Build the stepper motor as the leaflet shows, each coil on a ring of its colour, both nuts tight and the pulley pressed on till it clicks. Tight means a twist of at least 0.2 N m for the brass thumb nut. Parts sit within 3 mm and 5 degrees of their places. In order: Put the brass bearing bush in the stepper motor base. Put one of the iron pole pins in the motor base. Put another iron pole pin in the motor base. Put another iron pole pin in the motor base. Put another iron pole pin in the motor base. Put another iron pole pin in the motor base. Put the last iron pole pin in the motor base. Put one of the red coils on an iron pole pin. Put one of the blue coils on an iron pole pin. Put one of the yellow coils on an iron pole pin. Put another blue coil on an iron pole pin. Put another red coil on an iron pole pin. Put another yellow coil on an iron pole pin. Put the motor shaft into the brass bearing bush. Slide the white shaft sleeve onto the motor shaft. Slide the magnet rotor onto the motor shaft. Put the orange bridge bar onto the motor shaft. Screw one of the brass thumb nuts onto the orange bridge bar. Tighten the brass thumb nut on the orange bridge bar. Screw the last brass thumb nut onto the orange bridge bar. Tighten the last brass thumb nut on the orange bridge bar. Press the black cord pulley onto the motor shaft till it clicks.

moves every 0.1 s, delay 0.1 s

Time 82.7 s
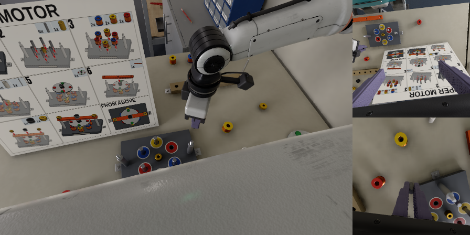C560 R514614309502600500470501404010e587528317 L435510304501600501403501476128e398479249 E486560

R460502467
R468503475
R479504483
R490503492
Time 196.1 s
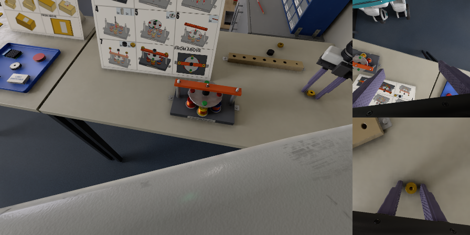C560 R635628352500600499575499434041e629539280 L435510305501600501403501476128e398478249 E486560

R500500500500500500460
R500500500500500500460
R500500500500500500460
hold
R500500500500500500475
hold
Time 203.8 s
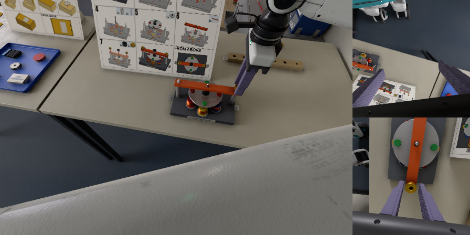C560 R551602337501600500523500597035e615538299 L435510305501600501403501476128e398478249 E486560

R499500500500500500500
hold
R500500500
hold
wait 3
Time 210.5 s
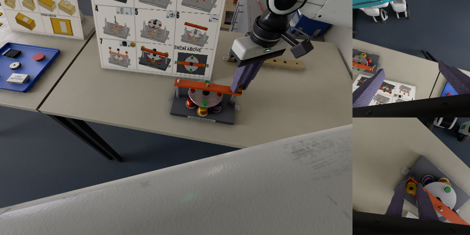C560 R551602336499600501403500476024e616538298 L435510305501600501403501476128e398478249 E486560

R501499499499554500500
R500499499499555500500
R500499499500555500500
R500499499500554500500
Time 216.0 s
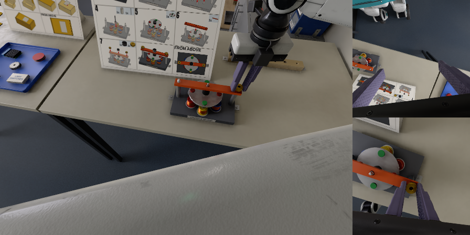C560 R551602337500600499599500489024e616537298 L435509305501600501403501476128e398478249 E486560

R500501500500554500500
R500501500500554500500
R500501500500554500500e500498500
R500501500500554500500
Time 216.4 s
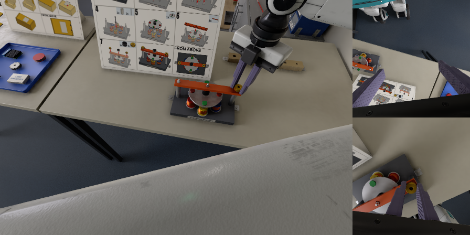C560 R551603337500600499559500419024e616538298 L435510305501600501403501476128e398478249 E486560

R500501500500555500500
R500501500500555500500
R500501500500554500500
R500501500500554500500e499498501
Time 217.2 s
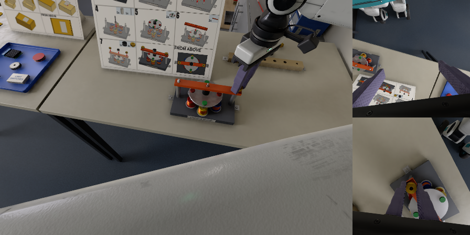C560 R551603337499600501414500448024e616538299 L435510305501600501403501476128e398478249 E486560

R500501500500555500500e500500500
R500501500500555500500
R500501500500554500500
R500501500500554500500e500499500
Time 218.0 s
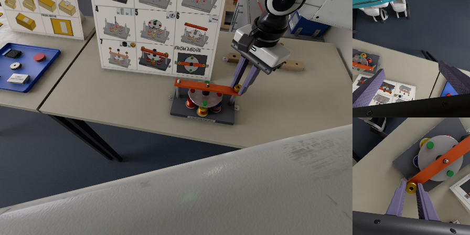C560 R551603337501600501456500590024e615538299 L435510305501600501403501476128e398478249 E486560

R500500500500551500500e502498499
R500500500500531500500
R500500500501511500500
R500500500
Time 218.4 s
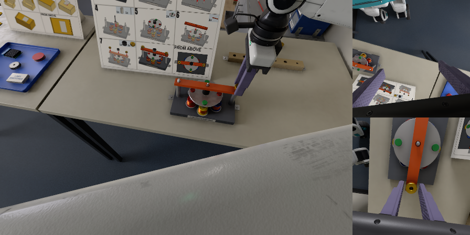C560 R551602337501600500522500598035e615537299 L435509305501600501403501476128e398478249 E486560

hold
hold
hold
R500500500500477500500
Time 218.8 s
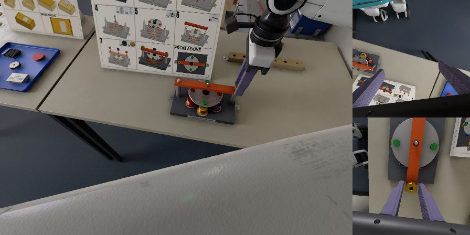C560 R551602337501600501524499597035e616537298 L435509305501600501403501476128e398478249 E486560

R500500500500454500500
R500500500500446500500
R500500500500445500500
R500500500500446500500e500497500
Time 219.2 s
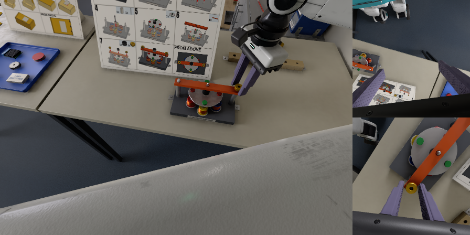C560 R551602337500600501460499591035e616538298 L435509305501600501403501476128e398478249 E486560

R500500500500446499500
R500499500500446499500
R500500500499446500500
R500500500499445500500
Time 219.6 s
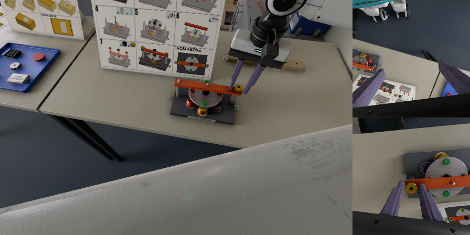C560 R551603337500600501405500532035e616538298 L435510305501600501403501476128e398478249 E486560

R500500500500445500500e499497501
R500500500500446500500
R500499500500446500500
R500500499500446500500
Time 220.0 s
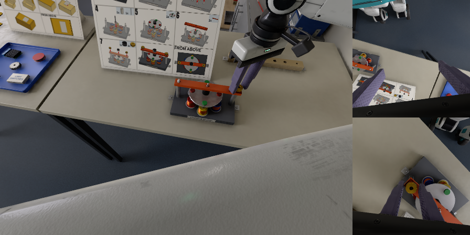C560 R551602337499600500412499452035e616537299 L435510305501600501403501476128e398478249 E486560

R500500500500446500500
R500500500500446500500e499497501
R500500500500445500500
R500499500500445500500
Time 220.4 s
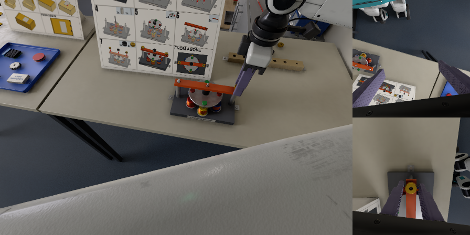C560 R551602337499600499476499403035e615537299 L435510305501600501403501476128e398478249 E486560

R500500500500446500500
R500501500500446500500
R500501500500446500500e501497499
R500500500500446500500
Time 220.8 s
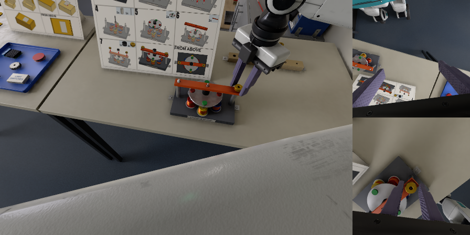C560 R551603337500600499556499417035e615538299 L435510305501600501403501476128e398478249 E486560

R500499500500446501500
R500499500500446501500
R500500500500446500500
R500500500500445500500
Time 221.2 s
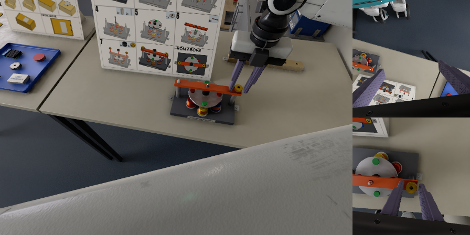C560 R551603337500600499599500485035e616537298 L435510305501600501403501476128e398478249 E486560

R500500501500445500465e500497500
R500500501500446500500
R500499500500450500500
R500499500500469500500
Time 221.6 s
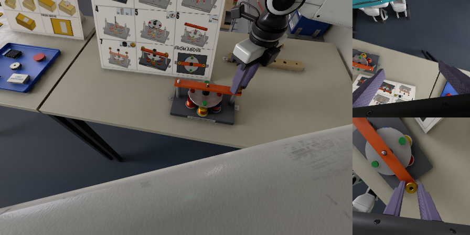C560 R551603337501600499578499562025e615537299 L435510305501600501403501476128e398478249 E486560

R500499500500489500500
hold
hold
hold
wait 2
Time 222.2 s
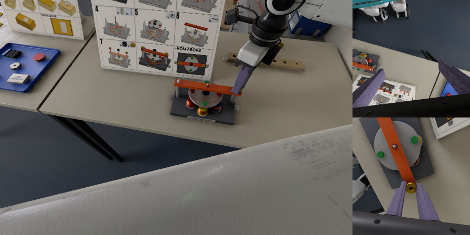C560 R551603337501600500566499576024e615537299 L435510305501600501403501476128e398478249 E486560

hold
hold
R500498500
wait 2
R500499500500523500500
R500499500500546500500
R500499500500554500500e502496499
R500499500500554500500
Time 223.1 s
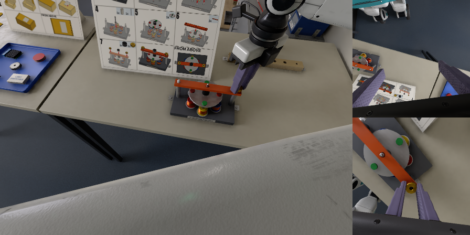C560 R551603337501600499592499540024e615538299 L435510305501600501403501476128e398478249 E486560

R500499500500554500500
R500498500501554500500
R500498500501554500500
R500498500500554500500
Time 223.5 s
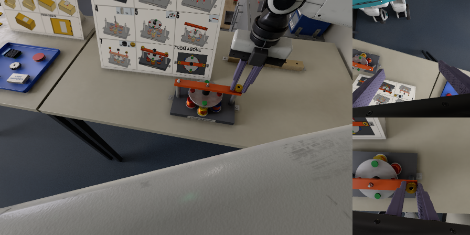C560 R551602337500600499591499460024e615537298 L435510305501600501403501476128e398478249 E486560

R500498500500555500500
R500499500500555500500e500497500
R500499500500554500500
R500499500500554500500
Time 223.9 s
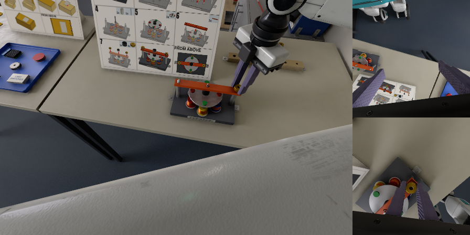C560 R551603337499600499532499405024e616537298 L435510305501600501403501476128e398478249 E486560

R500499500500554500500
R500499499500554500500
R500498499500554500500e500499500
R500498500500554500500
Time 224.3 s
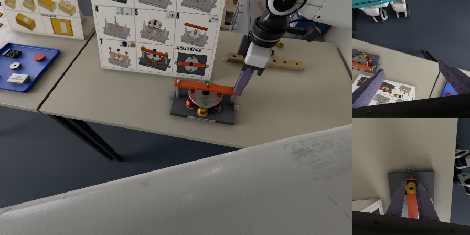C560 R551603337499600500452500412024e616538298 L435510305501600501403501476128e398478249 E486560

R500498500500555500500
R501498500500555500500e500499500
R500498500500554500500
R500498500500554500500
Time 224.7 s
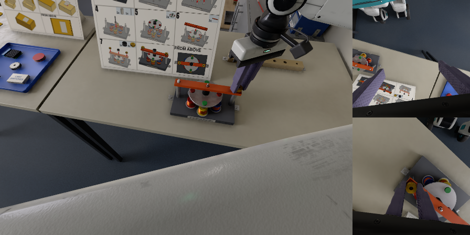C560 R551603336499600501403500476024e616538298 L435510305501600501403501476128e398478249 E486560

R500499500500554500500
R500499500500554500500e499498501
R500499500500555500500
R500499500500555500500
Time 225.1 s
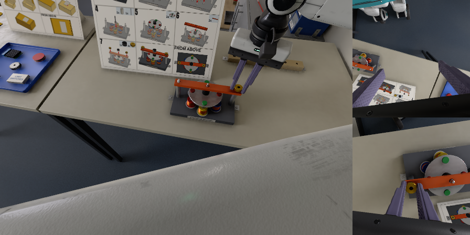C560 R551603337500600501417500555024e615538299 L435510305501600501403501476128e398478249 E486560

R500499500500554500500
R500499500500554500514e500498500
R500499500500554500511
R500499500500551500500
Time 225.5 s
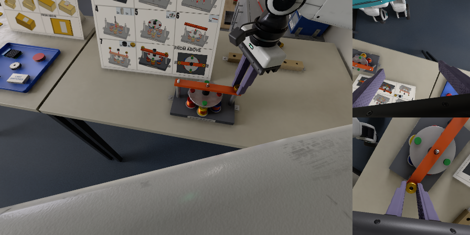C560 R551603337501600501485500599024e615538298 L435510305501600501403501476128e398478249 E486560

R500499500500532500500
hold
hold
hold
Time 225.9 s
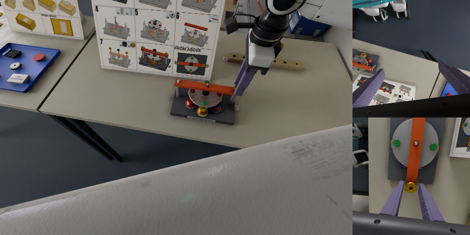C560 R551603337501600500523499597035e615538299 L435510305501600501403501476128e398478249 E486560

hold
R500500499500500500500
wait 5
R500501501
hold
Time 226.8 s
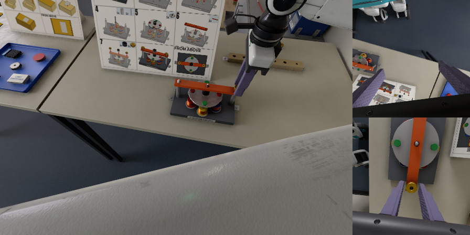C560 R551603337501600500523499597035e615538298 L435510305501600501403501476128e398478249 E486560

hold
hold
R500500499500478500500
R500500499500456500500
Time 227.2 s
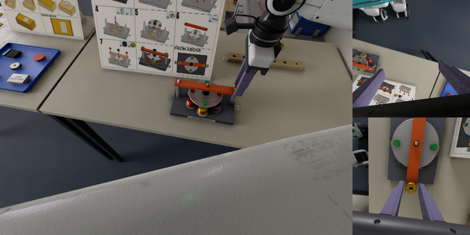C560 R551603337501600500518500598035e615539299 L435510305501600501403501476128e398478249 E486560

R500500500500449500500
R500500501500449500500e501496500
R500500501500449500500
R500499500500449500500
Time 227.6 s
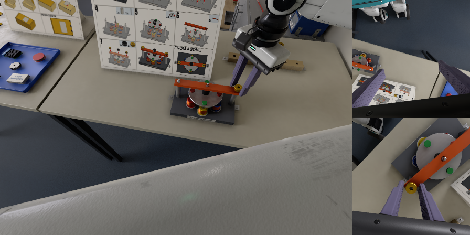C560 R551602337500600501445499583035e616537298 L435509305501600501403501476128e398478249 E486560

R500500500500449500500
R500501500500449500500
R500500500500449500500
R500499500500448500500e500498500
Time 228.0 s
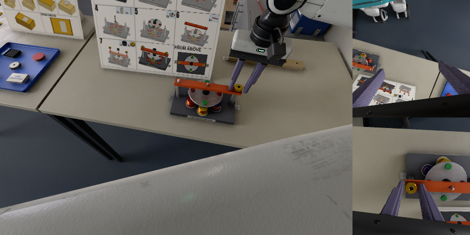C560 R551602337499600501402499520035e616538298 L435509305501600501403501476128e398478249 E486560

R500500500500448499500
R500500500500449500500
R500500500500449500500
R501500500500449500500e500498500
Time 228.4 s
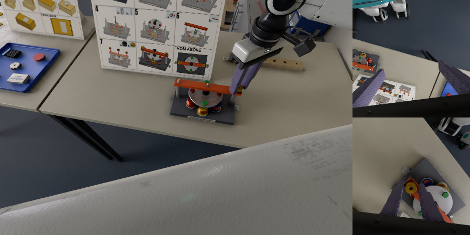C560 R551603337499600500416499445035e615538299 L435510305501600501403501476128e398478249 E486560

R501500500500448500500
R500499500500449500500
R500500500500449500500
R499500501500448500500e501497500
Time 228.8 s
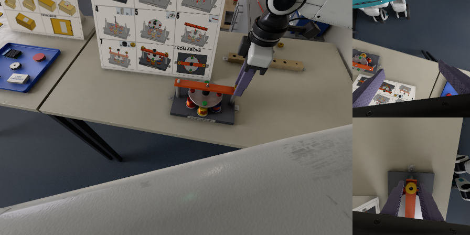C560 R551603337499600499480499402035e616538298 L435510305501600501403501476128e398478249 E486560

R500500501500449500500
R500500500500449500500
R500500500500448500500
R500499500500448500500
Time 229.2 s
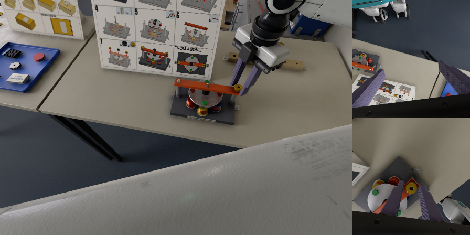C560 R552603337500600499555499417035e615537299 L435510305501600501403501476128e398478249 E486560

R500499499500449500500e501497499
R500500499500449500465
R500500500500449501500
R500500500500452501500
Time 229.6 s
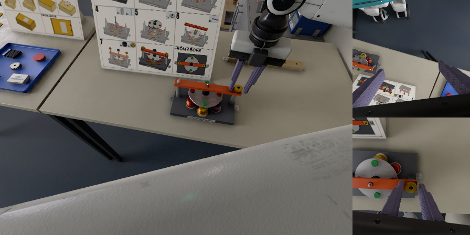C560 R551603337501600499598499480035e615537299 L435510305501600501403501476128e398478249 E486560

R500500500500470500500
R500500500
hold
hold
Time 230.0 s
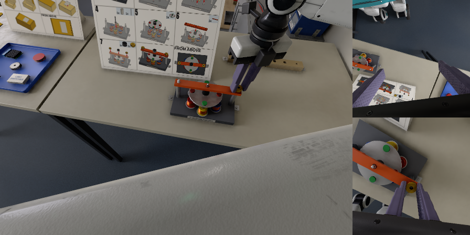C560 R551603337501600499599500516025e615537299 L435510305501600501403501476128e398478249 E486560

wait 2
R500500500500522500500
R500500500500544500500e500498500
R500500500500551500500
R500499501500551500500
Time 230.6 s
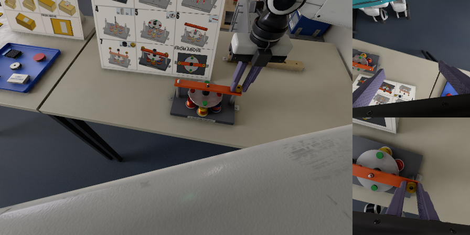C560 R551603337500600499599500483025e616537299 L435510305501600501403501476128e398478249 E486560

R500500501500551500500
R500500501500551500500
R501500501500552499500e500498500
R501500501500552499500
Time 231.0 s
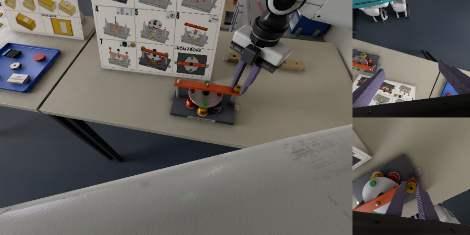C560 R551603337499600499558499419025e616538299 L435510305501600501403501476128e398478249 E486560

R501500501500551499500
R501500500500551499500
R501500500500552500500
R501500500500552500500e500498500
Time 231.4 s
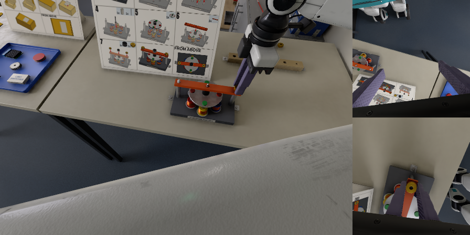C560 R551603337499600500484499401025e616538299 L435510305501600501403501476128e398478249 E486560

R501500500500552500500
R501500500500551500500
R501500500500551500500
R500500499500552500500
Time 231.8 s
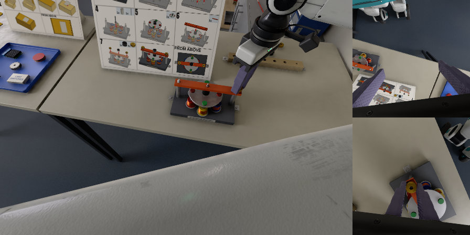C560 R551603337499600501419499442025e616538298 L435510305501600501403501476128e398478249 E486560

R500500500500552500500e499498501
R500500500500551500500
R500500500500551500500
R500500500500552500500
